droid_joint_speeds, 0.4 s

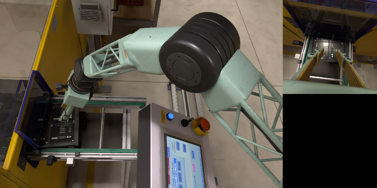R joints -50 59 80 37 25 109, 623 847 203, 1 41 -91, 100 -2 0, 60. Torso joints 255. Camera 88 595 1171, 55 -8 -83, -3 -100 8

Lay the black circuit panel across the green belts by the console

[0.02, 0.01, 0.13, 0.07, -0.09, -0.11, 0.66, 0.000]
